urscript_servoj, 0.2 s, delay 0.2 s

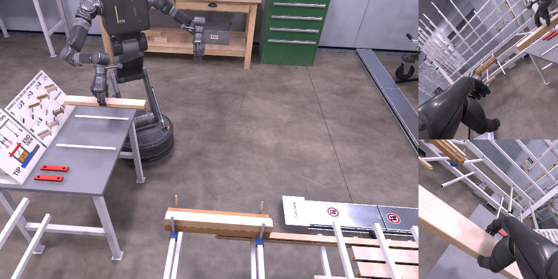R joints 47 34 -39 87 21 -88 57, 581 -296 274, 0 0 -100, 87 -49 0, 50, tips 16 14 124, 24 79 125, 7 79 125, -10 43 56, -22 42 51. L joints 1 48 12 123 63 -63 -6, 434 313 349, 31 -14 -94, -84 42 -34, 60, tips 15 -9 124, 21 -84 125, 4 -84 125, -12 -85 122, -27 -87 109. Torso joints 389. Base. Camera 2102 -423 1261, -67 34 -66, 43 90 2
servoj([0.8165, 0.5943, -0.6801, 1.5271, 0.3607, -1.5301, 0.9890]) # right
rq_move(122) # right
set_thumb([0.016, 0.014, 0.124]) # right
set_index([0.024, 0.079, 0.125]) # right
set_middle([0.007, 0.079, 0.125]) # right
set_ring([-0.010, 0.043, 0.056]) # right
set_little([-0.022, 0.042, 0.051]) # right
servoj([0.0151, 0.8447, 0.2054, 2.1441, 1.0947, -1.1030, -0.1134]) # left
rq_move(97) # left
set_thumb([0.015, -0.009, 0.124]) # left
set_index([0.021, -0.084, 0.125]) # left
set_middle([0.004, -0.084, 0.125]) # left
set_ring([-0.012, -0.085, 0.122]) # left
set_little([-0.027, -0.087, 0.109]) # left
set_torso([0.389])
set_base([0.000, 0.000, 0.0000])

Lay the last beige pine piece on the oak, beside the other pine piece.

servoj([0.8219, 0.5884, -0.6819, 1.5232, 0.3584, -1.5356, 0.9884]) # right
rq_move(161) # right
set_thumb([0.018, 0.048, 0.115]) # right
set_index([0.022, 0.061, 0.122]) # right
set_middle([0.006, 0.063, 0.121]) # right
set_ring([-0.011, 0.043, 0.056]) # right
set_little([-0.021, 0.041, 0.052]) # right
servoj([0.0141, 0.8447, 0.2070, 2.1358, 1.1008, -1.0999, -0.1212]) # left
set_base([0.009, 0.012, -0.0001])
